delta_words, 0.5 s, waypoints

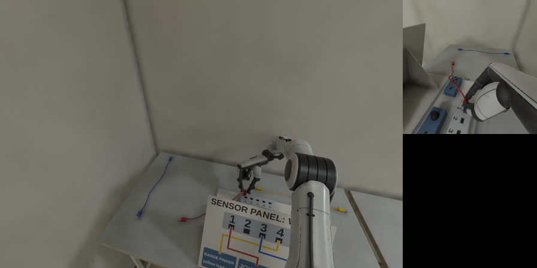R 223 721 529, -15 82 -54, -95 2 30, 2, tips 21 49 177, 23 81 178, 9 64 89, -14 61 79, -31 60 72. Base. Camera 815, 0 58 81, 100 0 0

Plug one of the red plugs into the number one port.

R right 1 down 4 near 1 tipnear 3 ccw 2 tipright 1 close 1t502507498i501494498m500500500r499500500l500500501 B500500500
